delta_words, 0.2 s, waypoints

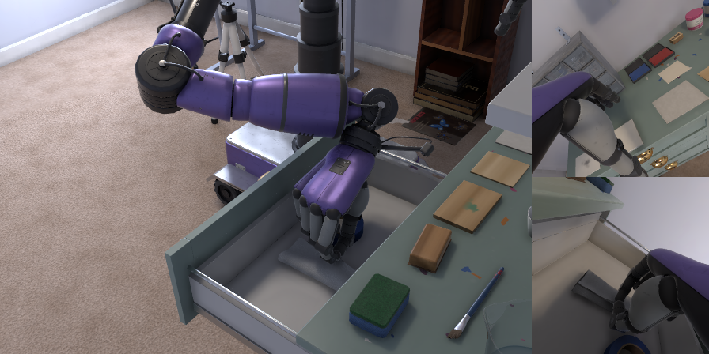R 90 949 934, -10 97 -22, -63 -24 -74, 0, tips 30 70 196, 34 90 198, 11 79 110, -18 75 98, -39 73 89. L 602 624 1285, 0 100 0, -76 0 65, 168, tips 26 19 216, 37 -182 218, 7 -183 219, -22 -184 213, -49 -181 180. Camera 979, -4 61 79, 100 6 0

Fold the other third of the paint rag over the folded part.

R right 0 tipaway 0t501497499i499505497m500498512r500498507l501498506 L right 0 tipaway 0
